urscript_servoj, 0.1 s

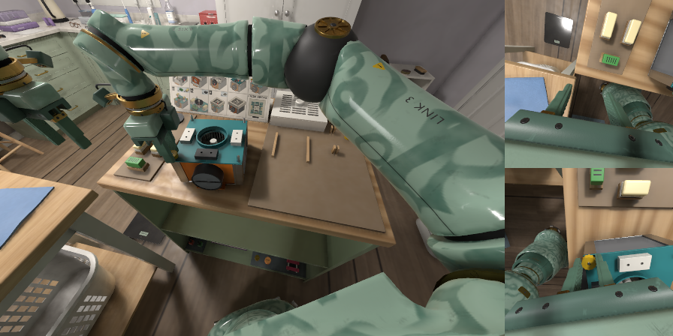R joints 116 -6 -95 66 -110 109 -40, 520 81 972, 0 0 -100, 97 -24 0, 25. L joints 128 42 -109 81 145 -111 45, 578 282 1014, 0 0 -100, -47 -88 0, 60. Torso joints 232. Base. Head -17 50. Camera 187 -22 1261, 61 -19 -77, -29 -96 0
servoj([2.0217, -0.1025, -1.6663, 1.1476, -1.9241, 1.8968, -0.6973]) # right
rq_move(197) # right
servoj([2.2298, 0.7368, -1.9000, 1.4209, 2.5221, -1.9389, 0.7775]) # left
rq_move(115) # left
set_torso([0.232])
set_base([0.000, 0.000, 0.0000])
set_head([-0.2957, 0.8739])

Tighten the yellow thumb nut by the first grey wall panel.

servoj([2.0058, -0.1023, -1.6432, 1.1498, -1.9575, 1.9182, -0.2734]) # right
rq_move(204) # right
servoj([2.2305, 0.7378, -1.9000, 1.4224, 2.5222, -1.9390, 0.7779]) # left
set_base([0.000, 0.000, -0.0001])
